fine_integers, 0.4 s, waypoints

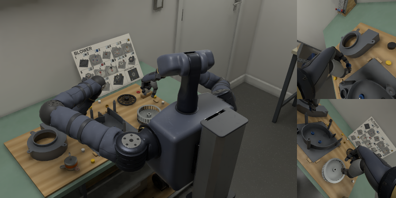R 469 -170 184, 0 0 -100, 91 41 0, 14, tips 15 27 124, 16 67 126, 6 44 74, -10 41 66, -21 39 60. L 543 188 120, 0 1 -100, -6 -100 -1, 5, tips 15 -32 124, 16 -60 125, 7 -45 63, -10 -43 55, -22 -42 51. Base. Camera -538 649 1050, 64 -52 -57, -62 -79 2
46920,-17041,18432,17020,26384,-28,1388,1473,2657,12429,1552,6733,12575,629,4358,7407,-987,4060,6634,-2144,3869,5977,54251,18848,11979,-31348,982,63,501,1533,-3248,12381,1560,-5984,12517,654,-4514,6296,-1009,-4317,5545,-2193,-4174,5072,0,0,0

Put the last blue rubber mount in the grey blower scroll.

46905,-17072,18471,17022,26387,-14,1356,1460,2668,12428,1543,6704,12569,624,4367,7427,-991,4071,6585,-2123,3866,5981,56655,7496,10915,-31418,-934,44,0,1568,-3948,12198,1659,-5293,12312,650,-4513,6283,-1021,-4346,5519,-2133,-4110,5082,1,-1,-2
